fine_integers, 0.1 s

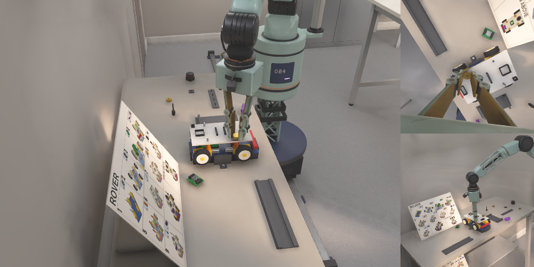R 901 -386 120, 0 0 -100, -57 -82 0, 23. Base. Camera 1847 -574 798, -81 6 -58, 9 100 -3
90074,-38591,11984,29942,-9431,-7,2324,0,0,0

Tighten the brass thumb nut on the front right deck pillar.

90048,-38494,11984,27787,-14609,-14,957,0,0,0
